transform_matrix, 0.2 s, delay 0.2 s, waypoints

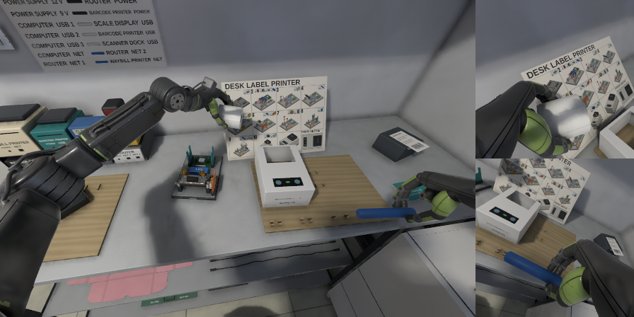R 331 -360 1013, 0 17 -99, 100 0 0, 16, tips 14 32 123, 23 64 125, 6 63 125, -10 43 56, -22 42 51. L 669 35 1039, 14 -51 -85, -95 18 -26, 63, tips 15 -8 124, 24 -86 125, 6 -85 126, -10 -43 56, -22 -42 51. Base. Head 0 43. Camera 107 1 1380, 72 0 -69, 0 -100 0
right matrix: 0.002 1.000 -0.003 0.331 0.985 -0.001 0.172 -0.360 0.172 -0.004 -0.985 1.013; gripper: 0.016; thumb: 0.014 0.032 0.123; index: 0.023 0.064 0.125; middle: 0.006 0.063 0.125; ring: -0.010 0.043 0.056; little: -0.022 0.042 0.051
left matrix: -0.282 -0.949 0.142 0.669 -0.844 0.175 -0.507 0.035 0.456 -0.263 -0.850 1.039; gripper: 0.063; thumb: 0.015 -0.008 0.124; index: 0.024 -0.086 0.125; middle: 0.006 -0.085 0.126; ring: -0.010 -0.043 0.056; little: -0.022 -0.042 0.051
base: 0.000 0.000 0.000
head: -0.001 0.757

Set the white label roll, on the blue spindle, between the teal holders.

right matrix: 0.003 1.000 -0.002 0.331 0.985 -0.003 0.175 -0.361 0.175 -0.002 -0.985 1.013; gripper: 0.001; thumb: 0.014 0.049 0.117; index: 0.022 0.059 0.123; middle: 0.005 0.051 0.121; little: -0.021 0.042 0.051
left matrix: -0.285 -0.948 0.144 0.668 -0.848 0.180 -0.499 0.033 0.447 -0.264 -0.855 1.041; gripper: 0.048; thumb: 0.018 -0.038 0.119; index: 0.023 -0.070 0.124; middle: 0.005 -0.070 0.122; little: -0.021 -0.041 0.051
base: -0.007 0.036 0.123
head: -0.002 0.758
